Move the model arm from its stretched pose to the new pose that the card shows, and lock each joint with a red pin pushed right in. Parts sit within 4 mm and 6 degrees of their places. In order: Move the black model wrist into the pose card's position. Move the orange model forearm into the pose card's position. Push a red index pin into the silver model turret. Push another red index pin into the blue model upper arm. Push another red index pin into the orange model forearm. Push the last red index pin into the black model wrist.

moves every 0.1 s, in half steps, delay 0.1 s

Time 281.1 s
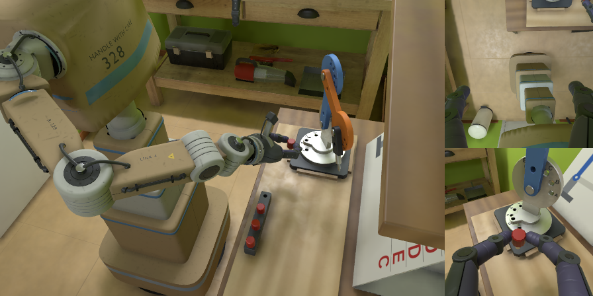C547 R527665410561553558568501427016t500483646i500516647e430617349 L503606472500600500470500405126t500575646i500426647e464540516

R552500579
R539512559e544520563
R527520542
R510516522
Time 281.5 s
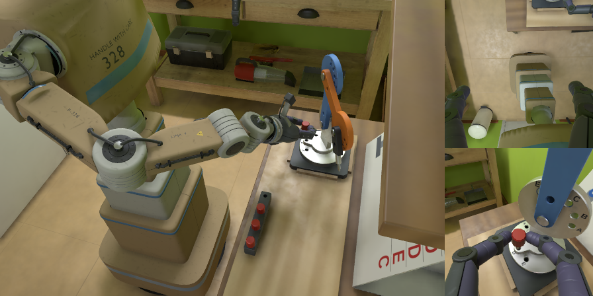C547 R538668425561554558568501427016t500483646i500516647e443620364 L503606472500600500470500405126t500575646i500426647e464540516

hold
hold
hold
hold
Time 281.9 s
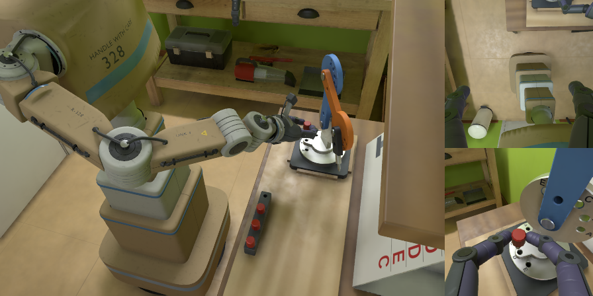C547 R538668426561553558568501427016t500483646i500516647e443621365 L503606472500600500470500405126t500575646i500426647e464540516

hold
R498498501
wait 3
R500508500t500508498i500488496
R501516497t500511496i500483493
R499518498t500512495i500481492
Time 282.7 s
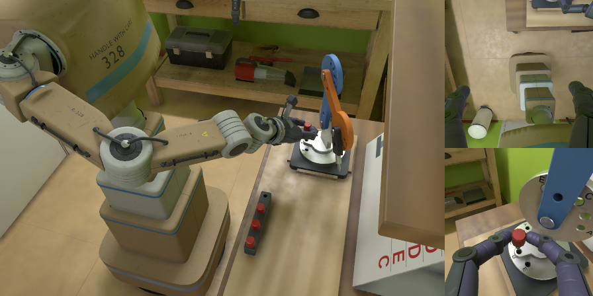C547 R538670426561553558568501427015t500484646i500515647e443621365 L503606472500600500470500405126t500575646i500426647e464540516

R498512501
R496512502
R496510502
R496506502
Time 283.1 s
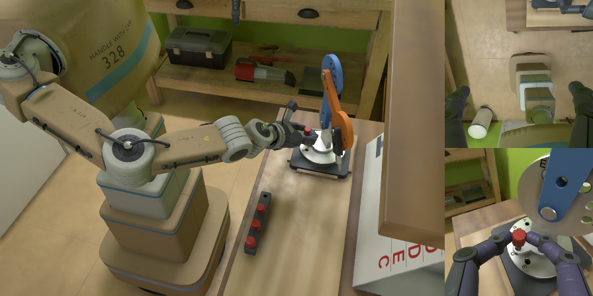C547 R539673425561553558568501427014t500485646i500515647e443623366 L503606472500600500470500405126t500575646i500426647e464540516

hold
hold
hold
R499508503
R499518503
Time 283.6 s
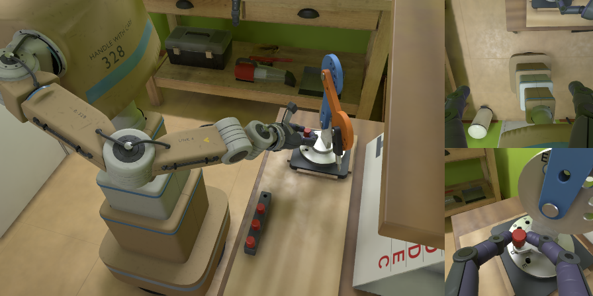C547 R539674425562553558568501427014t500485646i500515647e443624367 L503606472500600500470500405126t500575646i500426647e464540516

R496520502
R496518502
R496512502
R496506502
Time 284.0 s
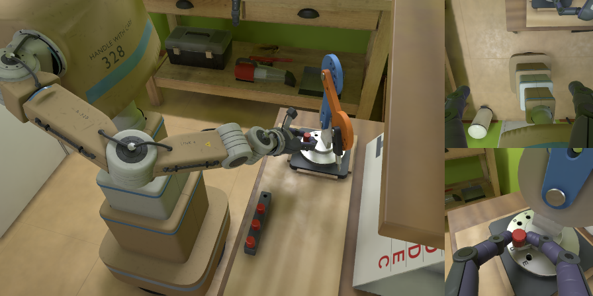C547 R539679425561553558568501427014t500485646i500515647e443626368 L503606472500600500470500405126t500575646i500426647e464540516

hold
hold
R498502501499502503500
hold
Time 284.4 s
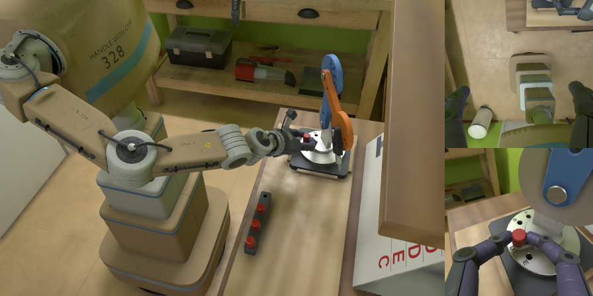C547 R539679425562553558568501427014t500485646i500515647e443626369 L503606472500600500470500405126t500575646i500426647e464540516

hold
R496498502t500509497i500486495
R496496502t500503499i500495499
R496496502500500500500t500499500i500501500
Rt500497500i500503500
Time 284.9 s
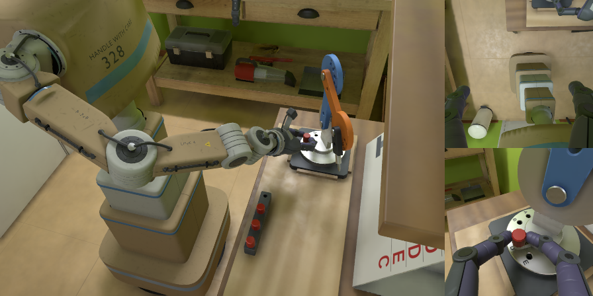C547 R539679425562554558568501426015t500484646i500516647e443626368 L503606472500600500470500405126t500575646i500426647e464540516

Rt500495500i500505500
Rt500490500i500510499
R499494503t500493500i500508499
R499488503i500505500
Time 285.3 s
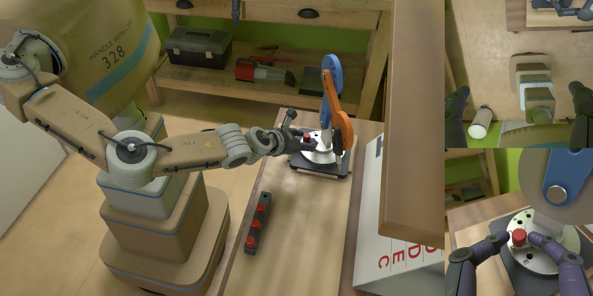C547 R538679425562554558568501426026t500478646i500521647e443626368 L503606472500600500470500405126t500575646i500426647e464540516

R496474502i500501500
R495464498498498501500
R484460481495494504500
R472460460490490507500e496454469
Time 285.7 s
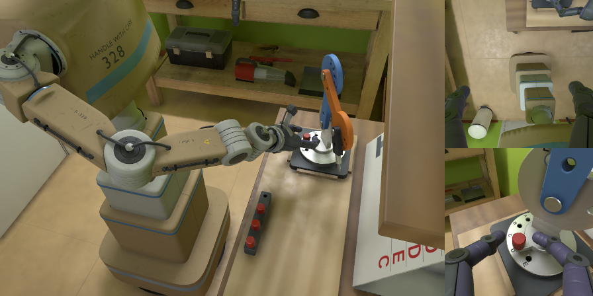C547 R538675425561554558568501427035t500474646i500525647e443624367 L503606472500600500470500405126t500575646i500426647e464540516

R457468439485488510500e489448459
R448476425482486513500e485446459
R443486419483484515500e484450463
R442490417483482515500
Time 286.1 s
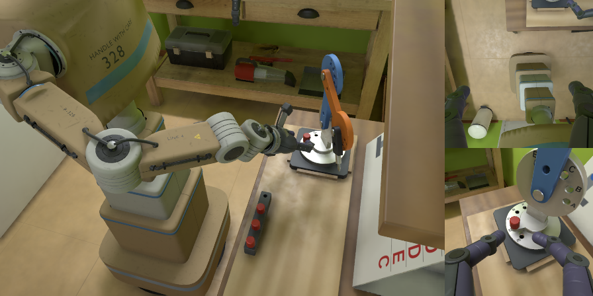C547 R531669414553563556573499432034t500474646i500525647e440615358 L503606472500600500470500405126t500575646i500426647e464540516

R443494419482482513500
R443496419480482514500
R443500419480482514500
R444504420481484516500
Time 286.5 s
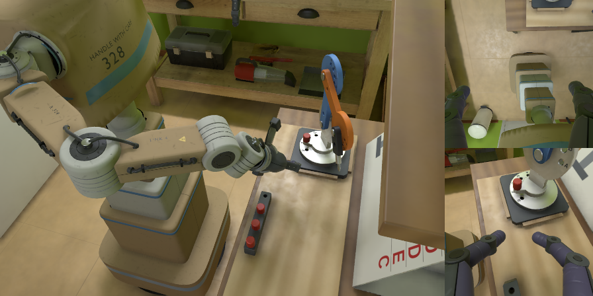C547 R519669396541574553581498441034t500474646i500525647e436606351 L503606472500600500470500405126t500575646i500426647e463541516

R446510420483484515500
R449514427482484513500
R460522444486488509500
R469526464490492507500
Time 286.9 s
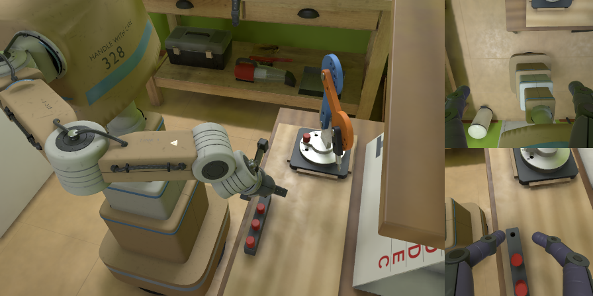C547 R508671379528584547587499451034t500474646i500525647e434601349 L503606472500600500470500405126t500575646i500426647e463541516

R482518482
hold
hold
hold
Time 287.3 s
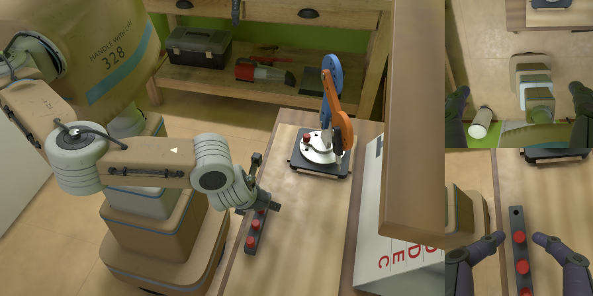C547 R504676374523586545589500454034t500474646i500525647e434601349 L503606472500600500470500405126t500575646i500426647e463540516

hold
hold
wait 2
R497512504
R499526503498500501500t500505500i500495500
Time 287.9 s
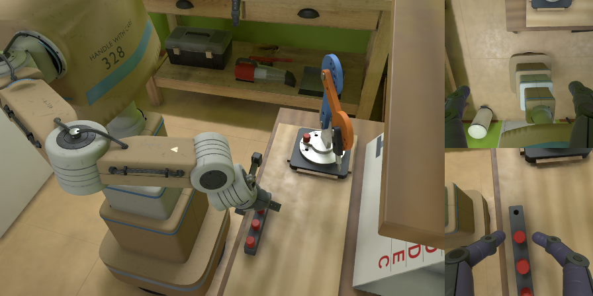C547 R504676374523586545589500454034t500474646i500525647e434601349 L503606472500600500470500405126t500575646i500426647e463540516

R499530503
R499522503t500505500i500495500
R499514503t500505500i500495500
R496508502500500500500t500505500i500495500
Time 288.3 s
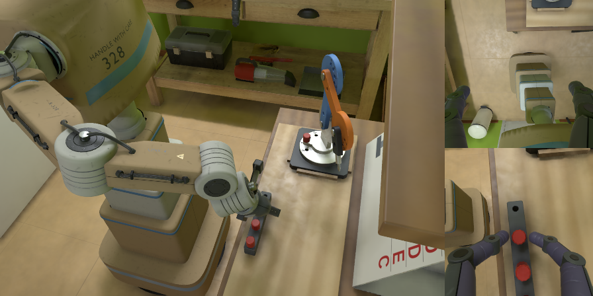C547 R504682374523587544589500454024t500479646i500520647e435604351 L503606472500600500470500405126t500575646i500426647e463541516

R497502504t500505500i500495500
Rt500505500i500495500
Rt500502499i500497499
Rt500503499i500495498
Rt500503498
Rt500505499i500493498
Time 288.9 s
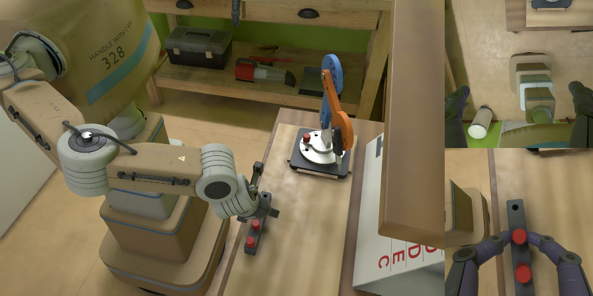C547 R505683374523587544589500454016t500484646i500516647e436605351 L503606472500600500470500405126t500575646i500426647e463540516

R497494504
R497486504
R497474504
R497462504e500472500
R497454504501500497500e497470493
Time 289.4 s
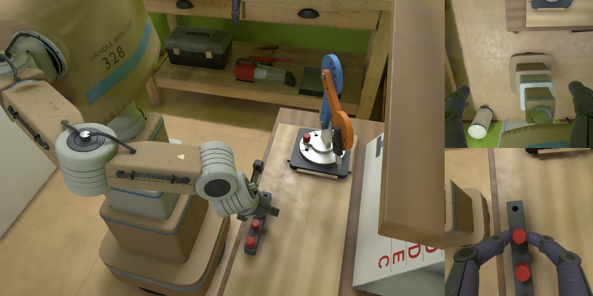C547 R505681374523587544589500454016t500484647i500516647e435603351 L503606472500600500470500405126t500575646i500426647e463540516

R500454513504500485500e472488474
R502462523507500472500e450512460
R507468532508500465500
R511472537509500463500
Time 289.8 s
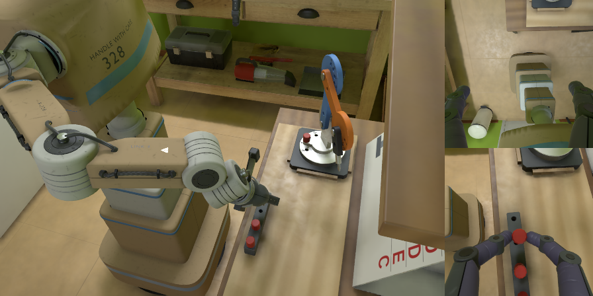C547 R505672376531583546589492454016t500484647i500517647e429601345 L503606472500600500470500405126t500575646i500426647e464540516

R513476540509500463500
R514478542509502463500
R513482540509502463500
R515484540509500463500
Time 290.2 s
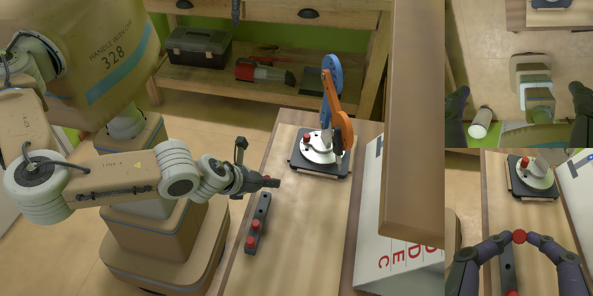C547 R509667384552570550584472453016t500484647i500517647e419607339 L503606472500600500470500405126t500575646i500426647e464540516

R515484541508500461500
R516484543510500460500
R516486543510502462500
R516486543509502463500
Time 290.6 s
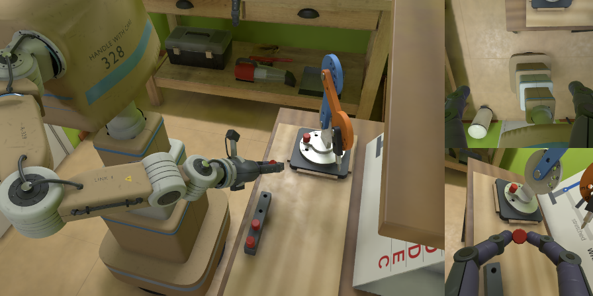C547 R513664392568551553573453451016t500484647i500517647e413614338 L503606472500600500470500405126t500575646i500426647e464540516

R516488543508500461500
R518488542508500461500
R519488540509502463500
R520488541509502463500e517550530
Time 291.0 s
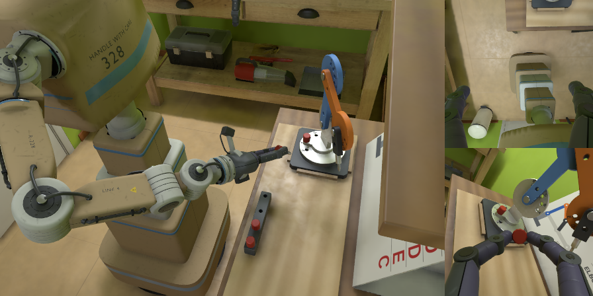C547 R517661400579528555559439447016t500484647i500517647e412624341 L503606472500600500470500405126t500575646i500426647e464540516

R520490541509502463500e522552536
R521490543508500461500
R522490541509500463500
R524490542509502463500
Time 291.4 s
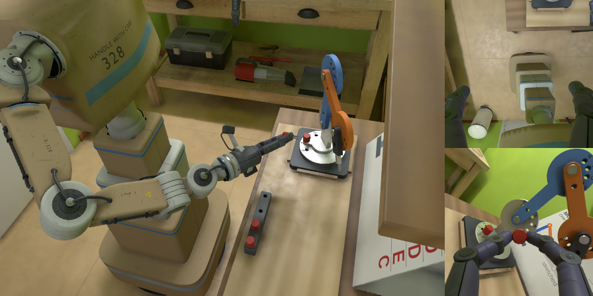C547 R522659408583503555541429443016t500484647i500517647e416634347 L503606472500600500470500405126t500575646i500426647e463541516

R525490539509502463500
R527490538509502463500
R530492534507502468500
R530494530504502476500
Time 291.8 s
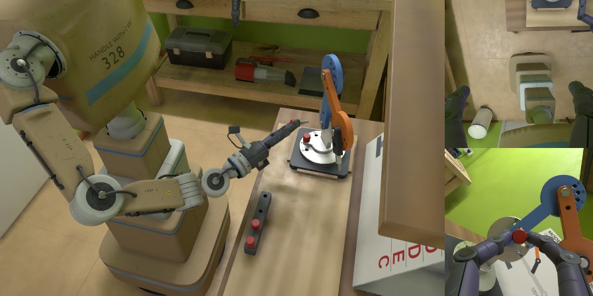C547 R528656416581478555521424438016t500484647i500517647e422646361 L503606472500600500470500405126t500575646i500426647e463541516

R518496520502502486500
hold
hold
hold
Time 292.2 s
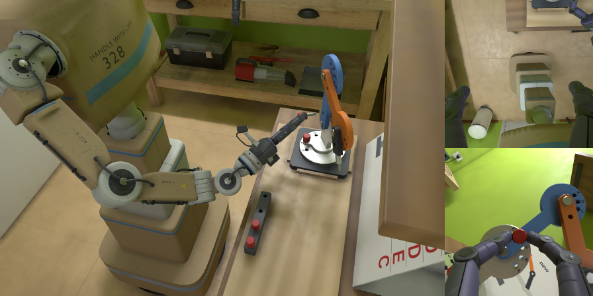C547 R532656420578467553511423437016t500484647i500517647e427650372 L503606472500600500470500405126t500575646i500426647e463541516

R498496501
hold
hold
R500496500
hold
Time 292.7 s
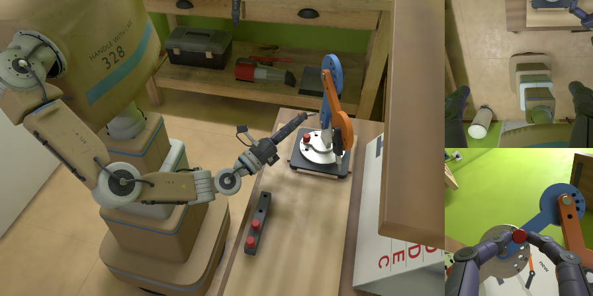C547 R532656419578467553511423437016t500484647i500517647e427650372 L503606472500600500470500405126t500575646i500426647e463541516

hold
hold
R508496503t500508497i500489497
R517498503t500511495i500484494
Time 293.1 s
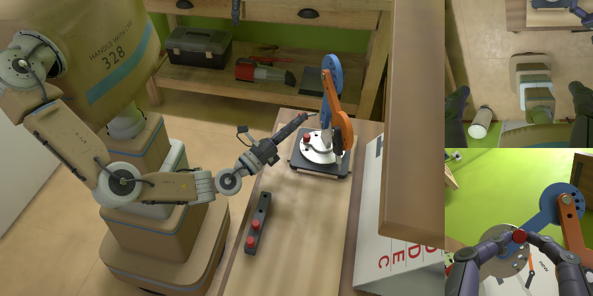C547 R533656419578467553511423437016t500484647i500517647e427650372 L503606472500600500470500405126t500575646i500426647e463541516

R518498505t500512495i500482493
R513498505t500512495
R511496504
R512496506
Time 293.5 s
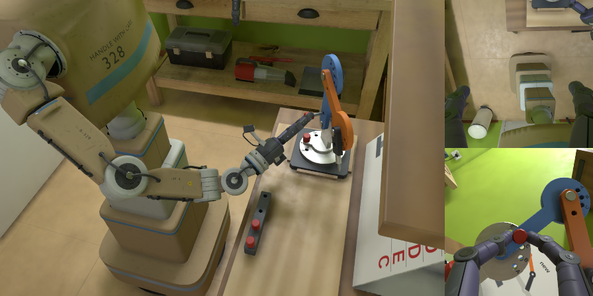C547 R537656420578467553511423437014t500485646i500516647e430650376 L503606472500600500470500405126t500575646i500426647e463541516

hold
hold
hold
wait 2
R508496503
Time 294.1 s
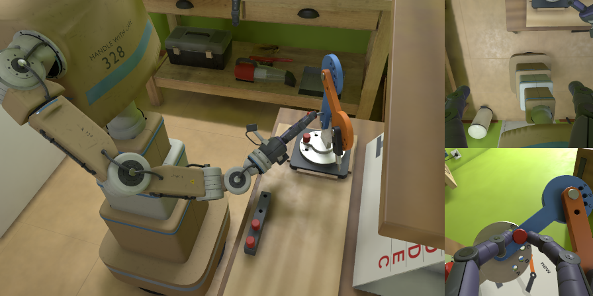C547 R538656420578467553511423437014t500485646i500516647e432650378 L503606472500600500470500405126t500575646i500426647e463541516

R518496505
R520496506
R517496507
R512496506
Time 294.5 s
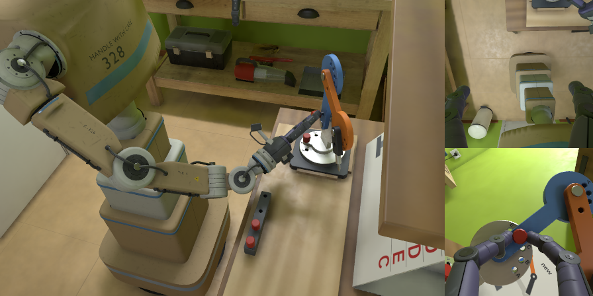C547 R541656420578467553511423437014t500485646i500516647e435649382 L503606472500600500470500405126t500575646i500426647e463541516

R506496504
hold
hold
hold
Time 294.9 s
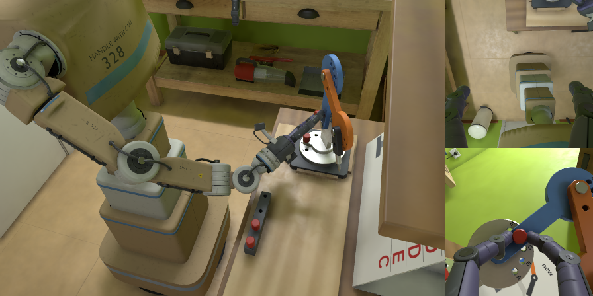C547 R543656421578467553511423437014t500485646i500516647e437648385 L502606472500600500470500405126t500575646i500426647e463541516

Rt500506498i500491497
R496494502t500499500i500499500
Rt500498500i500502500
Rt500496500i500504500
Rt500491500i500510500
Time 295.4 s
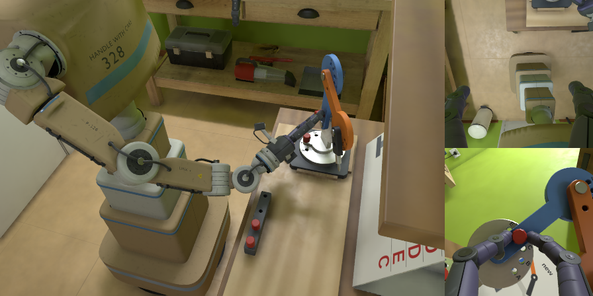C547 R543656421578467553511423437017t500483646i500517647e436648384 L503606472500600500470500405126t500575646i500426647e463541515

Rt500490500
R494496501t500494500i500505500
R488496499
R477496498
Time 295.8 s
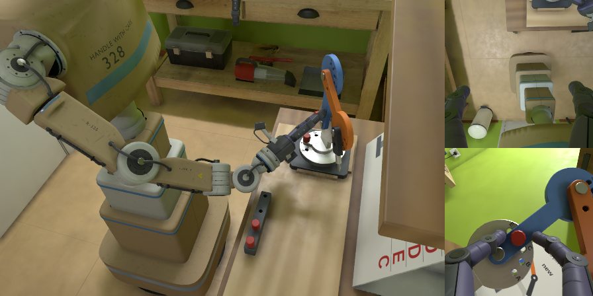C547 R543656421578467553511423437035t500474646i500526647e436648384 L503606472500600500470500405126t500575646i500426647e463541516

R463496493501500502500
R455498480500498513500e465490423
R450500466498496528500
R452500456497494535500
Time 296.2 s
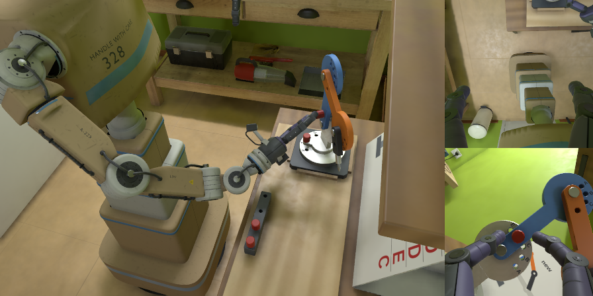C547 R537656419579471553514424437035t500474646i500525647e430648374 L503606472500600500470500405126t500575646i500426647e463540516

R455504453495494536500
R460504450496494538500
R462504449496492538500
R464504448496492538500
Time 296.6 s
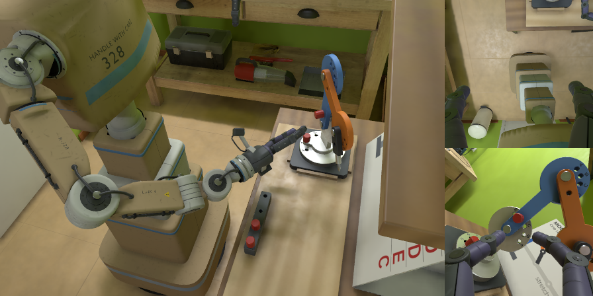C547 R528658409583493556535429439035t500474646i500525647e421639353 L503606472500600500470500405126t500575646i500426647e464540516

R466506448495494536500
R467506449496494538500e481442460
R466506448496494538500e484442466
R469508449496494538500e488448475
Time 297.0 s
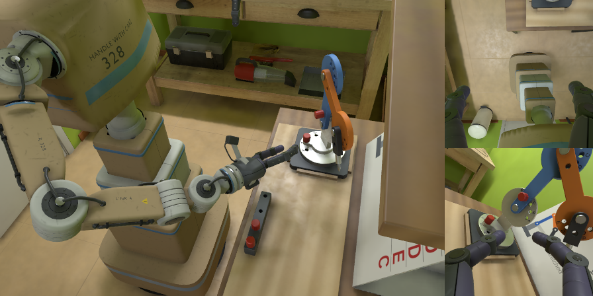C547 R521661398579516559555440443035t500474646i500525647e414627343 L503606472500600500470500405126t500575646i500426647e464540516

R469508449496494538500e493452481
R469508450496494538500
R469508450496494538500
R471510449496494538500
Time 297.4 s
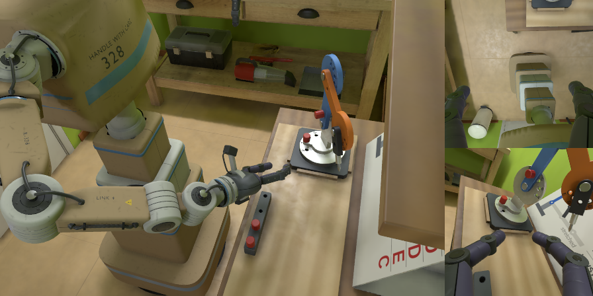C547 R514664387570537561571455446035t500474646i500525647e411617338 L503606472500600500470500405126t500575646i500426647e464540516

R471512449496492538500
R471514449496492538500
R471514449496494538500
R472516451494494538500
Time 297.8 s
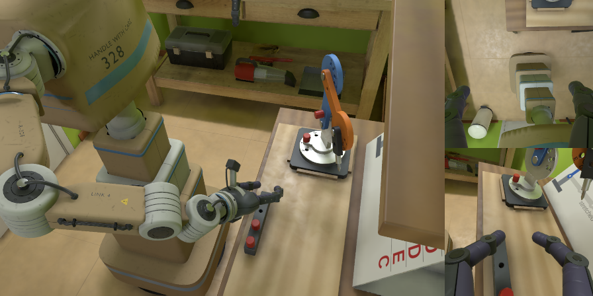C547 R507668375555555563583475450035t500474646i500525647e413610337 L503606472500600500470500405126t500575646i500426647e464540516

R475520457496494538500
R479526461495494531500
R483528470496496524500
R490518485
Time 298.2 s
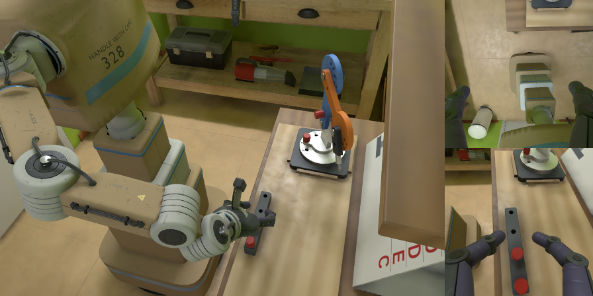C547 R502673365537568564588496453035t500474646i500525647e424605342 L503606472500600500470500405126t500575646i500426647e464540516

hold
hold
R497496504498500501500
hold
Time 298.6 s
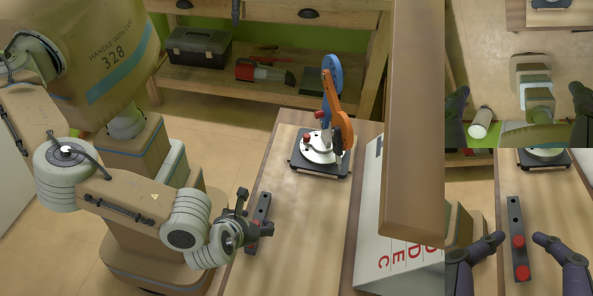C547 R501676363533570563589500454035t500474646i500525647e427604344 L503606472500600500470500405126t500575646i500426647e464540516

hold
hold
hold
R496498506
R495498507
